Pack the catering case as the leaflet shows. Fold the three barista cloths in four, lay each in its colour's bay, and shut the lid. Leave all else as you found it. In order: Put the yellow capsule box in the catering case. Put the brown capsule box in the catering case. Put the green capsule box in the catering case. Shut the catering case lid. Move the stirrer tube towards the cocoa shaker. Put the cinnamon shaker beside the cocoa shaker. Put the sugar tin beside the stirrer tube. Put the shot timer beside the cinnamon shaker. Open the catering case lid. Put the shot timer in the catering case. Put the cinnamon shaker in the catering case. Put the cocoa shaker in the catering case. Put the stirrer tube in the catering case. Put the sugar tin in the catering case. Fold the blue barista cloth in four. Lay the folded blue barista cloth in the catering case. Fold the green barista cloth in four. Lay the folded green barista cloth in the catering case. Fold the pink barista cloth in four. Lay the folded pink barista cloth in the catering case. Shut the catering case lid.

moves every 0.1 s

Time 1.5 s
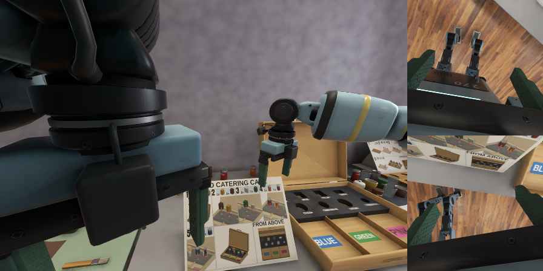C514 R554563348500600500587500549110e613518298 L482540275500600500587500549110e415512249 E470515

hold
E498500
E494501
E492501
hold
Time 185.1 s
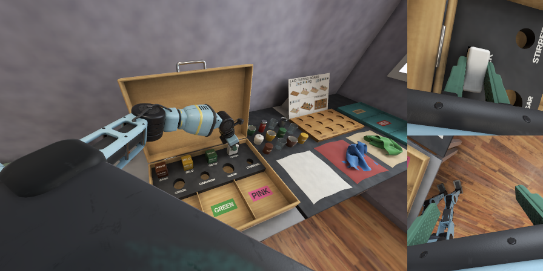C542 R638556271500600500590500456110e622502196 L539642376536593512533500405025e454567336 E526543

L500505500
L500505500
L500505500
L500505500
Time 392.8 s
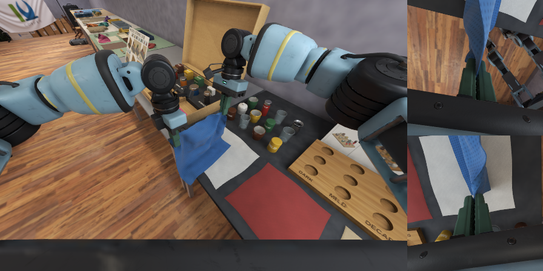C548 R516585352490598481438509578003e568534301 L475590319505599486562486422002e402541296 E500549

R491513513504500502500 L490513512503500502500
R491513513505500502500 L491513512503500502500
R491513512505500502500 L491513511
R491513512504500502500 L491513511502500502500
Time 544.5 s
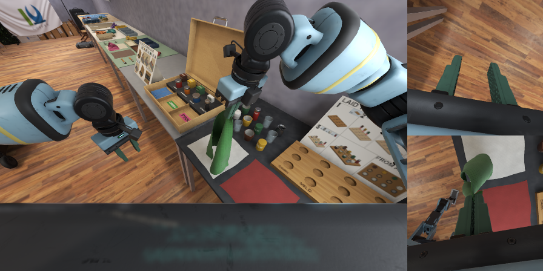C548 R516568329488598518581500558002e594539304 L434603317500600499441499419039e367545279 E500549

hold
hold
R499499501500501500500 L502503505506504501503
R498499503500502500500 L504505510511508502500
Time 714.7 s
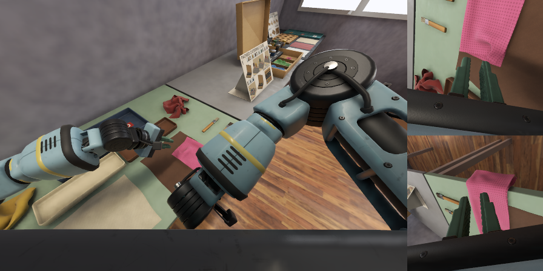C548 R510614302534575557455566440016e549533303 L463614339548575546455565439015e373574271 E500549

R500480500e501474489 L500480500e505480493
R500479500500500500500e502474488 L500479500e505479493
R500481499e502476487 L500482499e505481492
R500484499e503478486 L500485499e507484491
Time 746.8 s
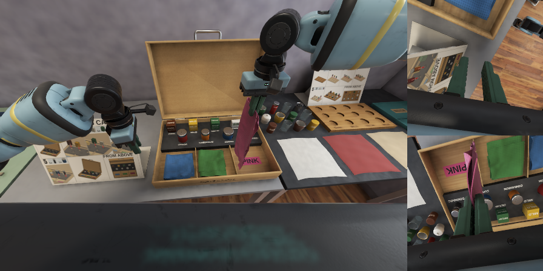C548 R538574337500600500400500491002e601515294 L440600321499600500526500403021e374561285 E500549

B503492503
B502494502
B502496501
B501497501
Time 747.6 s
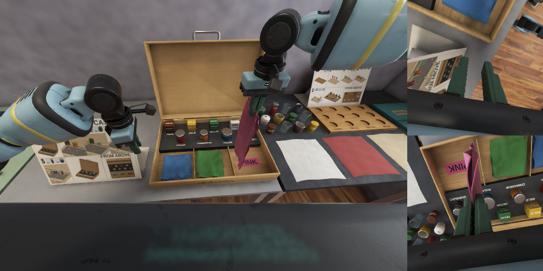C548 R538574337501600500400501491002e602515294 L440600321499600500526500403021e374561285 E500549

hold
hold
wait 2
R500507502
R501513504500501500500
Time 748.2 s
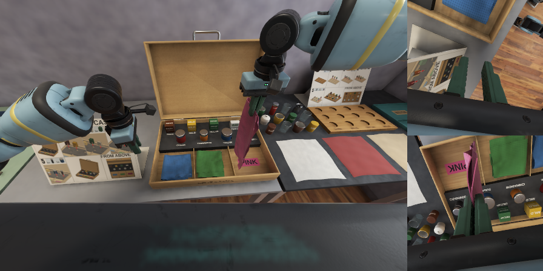C548 R538574337501600500400501491002e601516295 L440600321499600500526500403021e374561285 E500549

R501516505
R501515505
R501516504
R501516502
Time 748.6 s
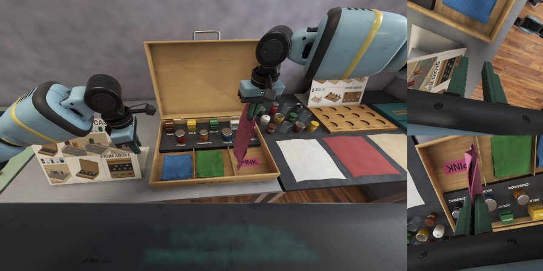C548 R538582340501600500400501492002e601520296 L440600321499600500526500403021e374561285 E500549

R500516501501501501500
R500516500e501504501
R503515500500500500500
R506513500
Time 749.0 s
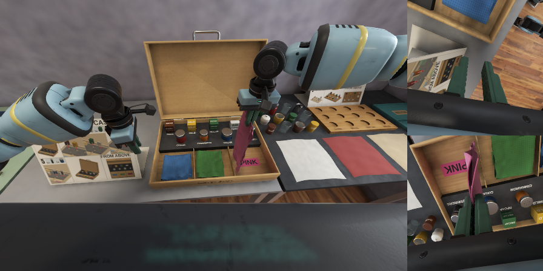C548 R539588340500600500400500493002e602522297 L440600321499600500526500403021e374561285 E500549

R509513500
R511512500
R512512501
R512511501
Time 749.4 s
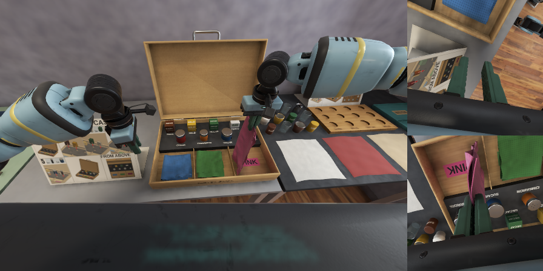C548 R543594340500600500400500493002e605525296 L440600321499600500526500403021e374561285 E500549

R512511501
R511511501
R512511501
R512510501
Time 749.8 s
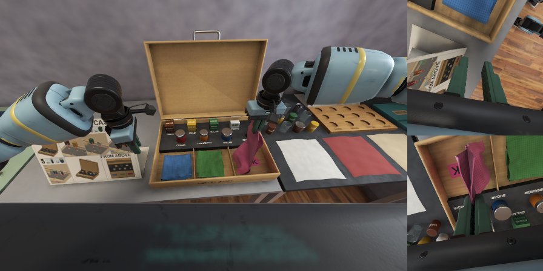C548 R549599340500600500400500493002e608528294 L440600321499600500526500403021e374561285 E500549

R512510501
R511510501e505502497
R511510501
R512510501
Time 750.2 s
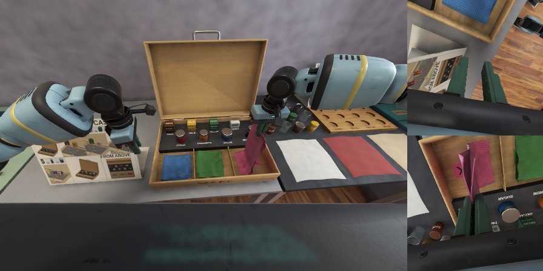C548 R553603341500600500400500493002e611530293 L440600321499600500526500403021e374561285 E500549

R513510501
R513511502
R512511502
R512510501
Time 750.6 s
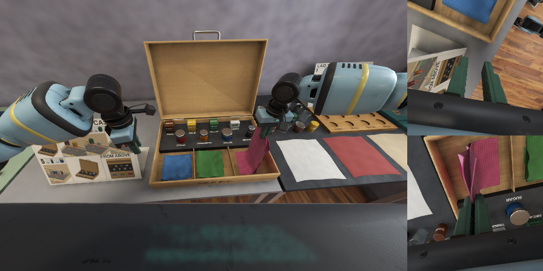C548 R559608341500600500400500493002e614533291 L440600321499600500526500403021e374561285 E500549

R512510500
R512511500
R512512501
R512512501
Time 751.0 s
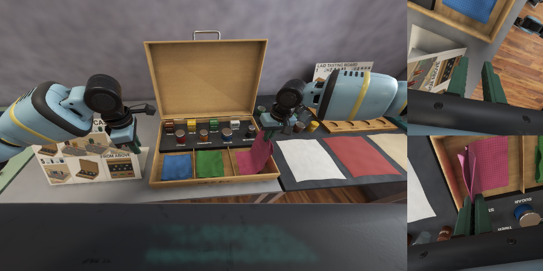C548 R564613342500600500400500493002e616535289 L440600321499600500526500403021e374561285 E500549

R511511501
R511511502e503502497
R511512501
R511512500
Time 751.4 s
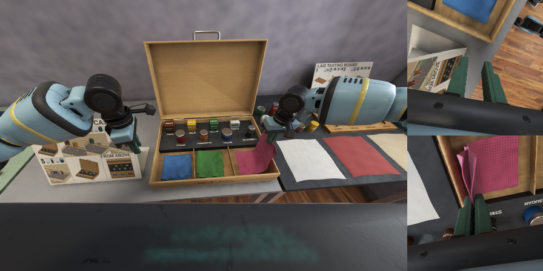C548 R569618342500600500400500493002e618537288 L440600321499600500526501403021e374561285 E500549

R511513500
R510512501
R510512501
R510511501
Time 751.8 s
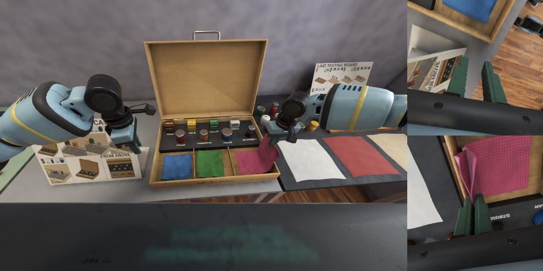C548 R574624343500600500400500493002e620540287 L440600321499600500526500403021e374561285 E500549

R506507501
hold
hold
hold
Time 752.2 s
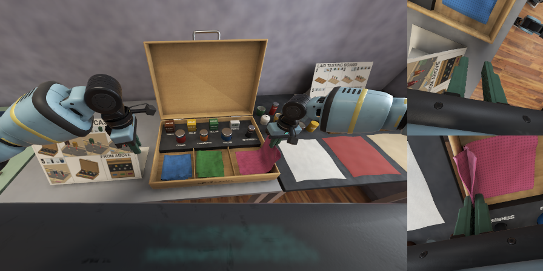C548 R576626343500600500400500493002e620541287 L440600321499600500526500403021e374561285 E500549

hold
hold
hold
hold
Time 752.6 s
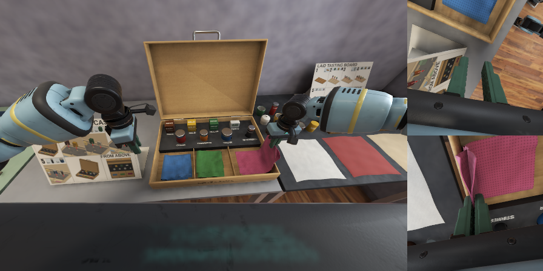C548 R576626343500600500400500493002e620541287 L440600321499600500526500403021e374561285 E500549

hold
R497500499500500495500
R494500498501501491500
R492500498501501489500
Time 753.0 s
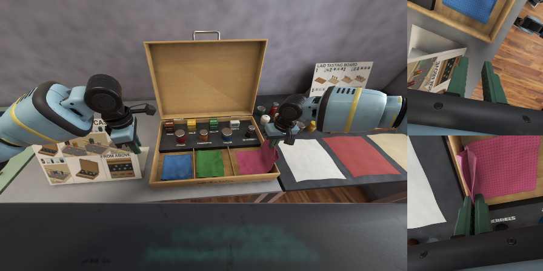C548 R575626343505600500400505493002e617540289 L440600321499600500526500403021e374561285 E500549

R491500499500501489500
R492500499500501488500e480492516
R493500499501501488500
R492500499501500489500
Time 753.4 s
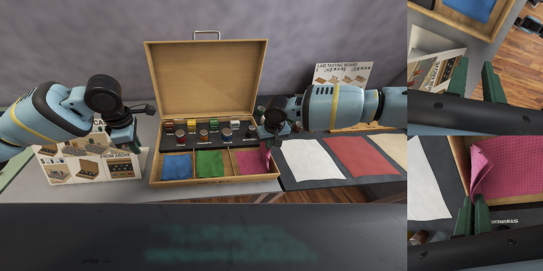C548 R571626342524597501403524495002e609538296 L440600321499600500526500403021e374561285 E500549

R491500498500501490500
R491502498500501491500
R490505498500500493500
R489507499500500494500
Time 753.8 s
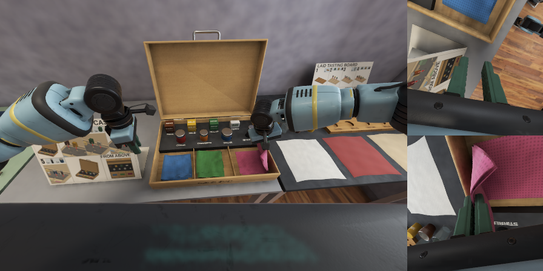C548 R567627341536593501407537496002e601538301 L440600321499600500526500403021e374561285 E500549

R489509499500500495500
R488509499501500496500
R488509499501500496500
R488509499500500495500
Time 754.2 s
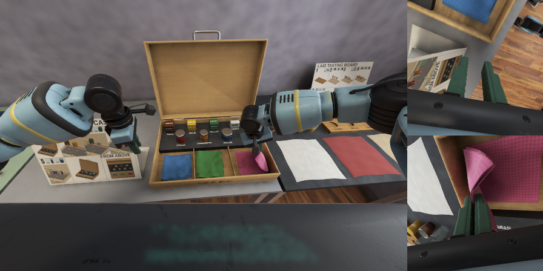C548 R562630341542591502409542496002e594540305 L440600321499600500526500403021e374561285 E500549

R488509499500500495500
R488509499500500495500
R489510498500500495500
R490510498501500495500
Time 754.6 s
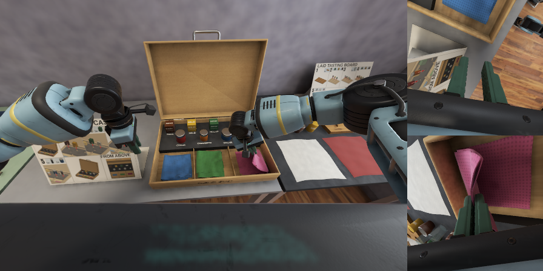C548 R556635340550587502413550496002e585544308 L440600321499600500526500403021e374561285 E500549

R491511498501500496500e487516503
R492512499500500495500e488518503
R492512499500500495500e484514503
R492513499500500495500
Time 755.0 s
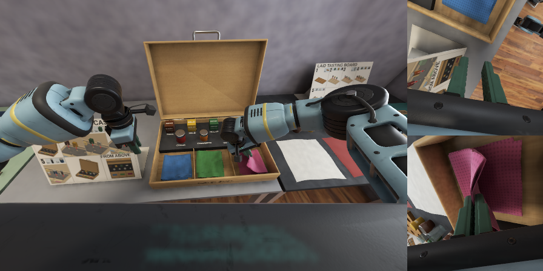C548 R553640339556583502417556496002e579551310 L440600321499600500526500403021e374562285 E500549

R492511501501500496500
R494514499500499496500
R496514499500499496500
R498514500500500497500
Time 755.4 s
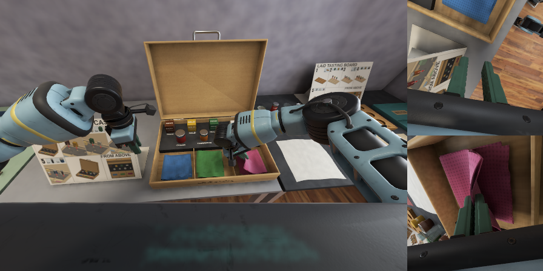C548 R550646339561579502421561496002e572556311 L440600321499600500526500403021e374561285 E500549

R499515500500500497500
R499515500501500497500
R498514500501500498500e495519497
R499509500500500499500e500515497
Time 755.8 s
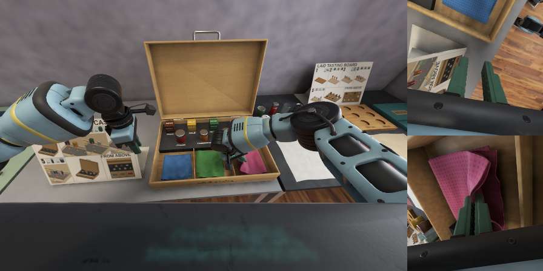C548 R549652340564577503423564497002e568563310 L440600321499600500526500403021e374561285 E500549

hold
hold
hold
hold
R500500500500500500515
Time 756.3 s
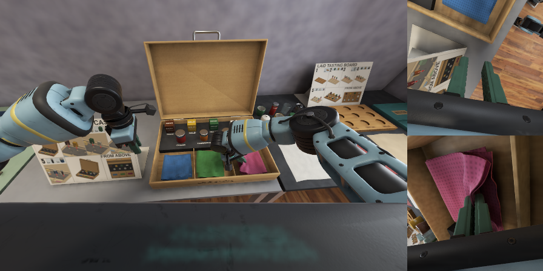C548 R549653340564576503424564497002e568564310 L440600321499600500526500403021e374561285 E500549

R500500500500500500506
R500500500500500500503
hold
hold
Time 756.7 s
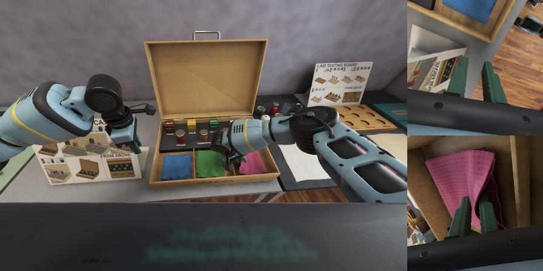C548 R549653340564577503424564497013e568564310 L440600321499600500526500403021e374561285 E500549

hold
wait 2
R496495500
R491490500500500500504
R490488500
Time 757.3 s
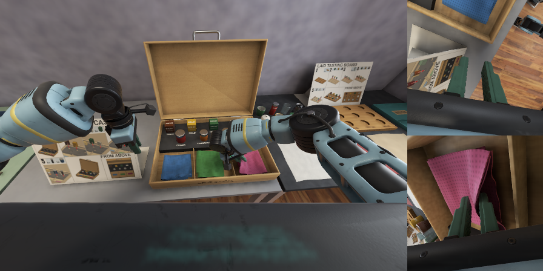C548 R548652340564577503423564497013e568563310 L440600321499600500526500403021e374561285 E500549

R491489500500500500497
R491489500
R490489499
R490489499
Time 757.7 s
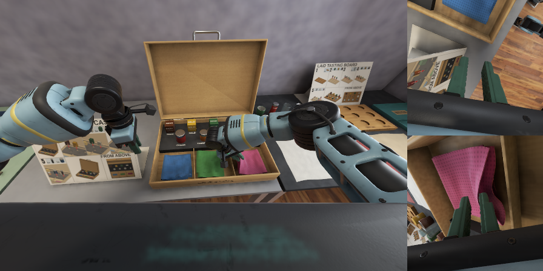C548 R543646339564577503423564497014e566561311 L440600321499600500526500403021e374561285 E500549

R491489499
R491489499
R491489500500500500504
R495494500
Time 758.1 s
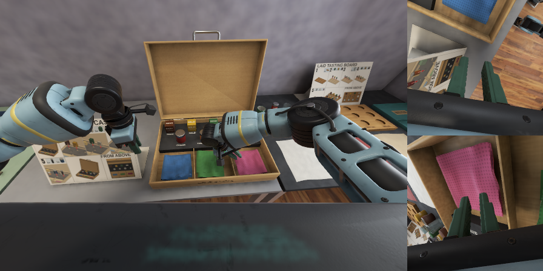C548 R540642339564577503423564497014e564559311 L440600321499600500526500403021e374561285 E500549

R499498500500500499497
hold
R500500500
hold
hold
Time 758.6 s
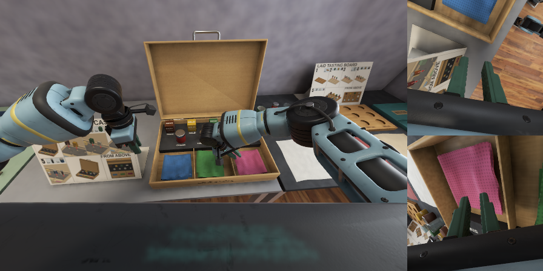C548 R539641339565576503424565497015e563558311 L440600321499600500526500403021e374561285 E500549

R499483500499499507500 L500498500500499500500
R498466501499499514500 L501495501500497499505
R498460501499499517500e537467498 L502493501501497499500
R500466498499499516504 L501495500501497499497
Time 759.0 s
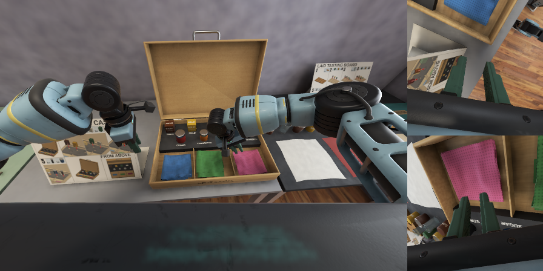C548 R538628339548587503413549494015e574549311 L440598321500600501530501404026e374561285 E500549

R506474496501505511500 L500495500501497499500
R513482493502511506500 L501494501500497499500
R517491490502515504500 L501494501500497499500
R520494490503516503500 L501494501501497499500
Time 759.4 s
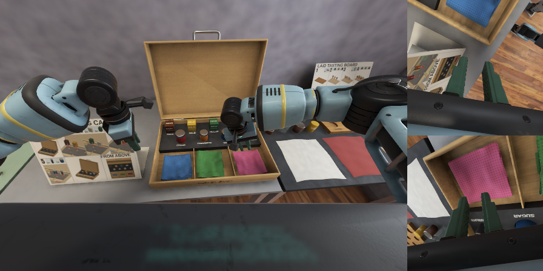C548 R543621336540592499409540508019e587544308 L441596321502600501534501406023e374560285 E500549

R521496489503516503500 L501494501501497499500
R521497490503515503504 L501494501500497499504
R521497490503515503500 L500495501500497499500
R521497489503516502500 L500495501501497499500
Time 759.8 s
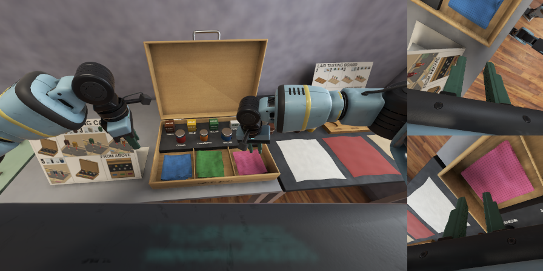C548 R552619331535593495412535531023e599543303 L441593322503600502538501407027e374559285 E500549

R521497489503516502500 L501494500501497499497
R521497489503515503500e524496485 L501494500500497499500
R520497489503516503500e524495483 L501494501500497498500
R520497489503516503500 L501494501501496498500
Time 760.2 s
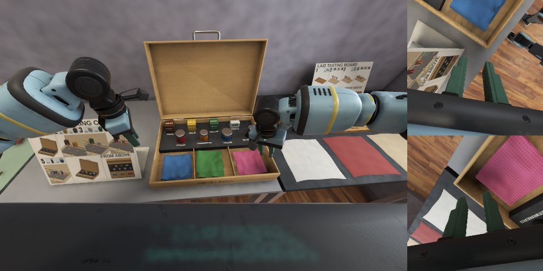C548 R562618326529595492422528556023e610542296 L441590322506600504543501410024e373558285 E500549

R520496489503515503500 L500494501501497499500
R521497489503515503505 L501495500500497499500
R521497490504516503500 L501494501500497499504
R520497490503516503500 L501494501501497499500
